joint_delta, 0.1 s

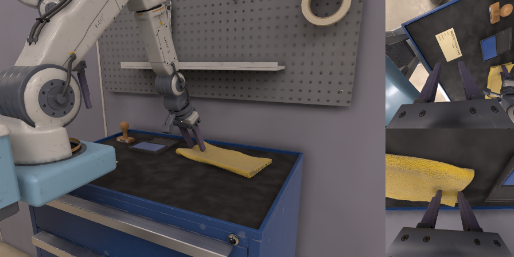R joints 5 36 123 2 -9 2, 759 -230 980, 50 -5 -86, 15 99 3, 35. L joints -38 -3 133 0 42 -69, 516 3 1132, 11 -9 -99, 95 -28 13, 40. Torso joints 804. Camera -28 -651 1272, 85 47 -25, 48 -88 -2

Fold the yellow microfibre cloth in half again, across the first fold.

R504505497477502521490 L500501499500501500500
